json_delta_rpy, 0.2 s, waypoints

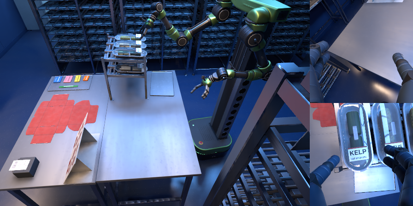R 744 -216 623, 54 -19 -82, -18 -98 11, 79, tips 0 -49 145, 12 48 146, -12 48 147. L 380 248 324, 73 46 -51, 32 -88 -34, 116, tips 0 68 146, 12 -66 147, -12 -66 147. Base. Camera 912 1271 1289, -13 -71 -69, -98 19 0

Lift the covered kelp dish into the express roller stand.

{"done": true}
